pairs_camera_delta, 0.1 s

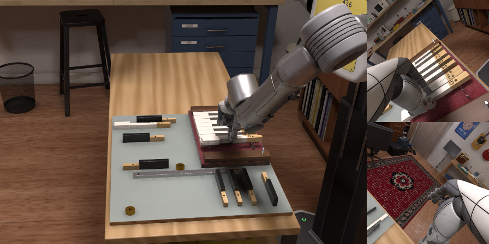R -107 -472 1399, -3 86 51, -93 16 -33, 104, tips 9 -10 133, 25 112 135, 7 113 135, -11 113 131. L 140 40 1393, -6 85 52, 15 52 -84, 1, tips 16 -38 134, 17 -61 136, 7 -49 68, -11 -47 60. Camera 810, 3 -86 -51

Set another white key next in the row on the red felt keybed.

R: position x=+0 y=+0 z=+0 rotation rx=+0.0 ry=+0.0 rz=+0.1 | L: position x=+0 y=+4 z=+3 rotation rx=-0.2 ry=+0.3 rz=-0.1 grip=-1 thumb thumb_x=+1 thumb_y=-13 thumb_z=-4 index index_x=+2 index_y=+13 index_z=-5 middle middle_x=+0 middle_y=+1 middle_z=+0 ring ring_x=+0 ring_y=+1 ring_z=+0
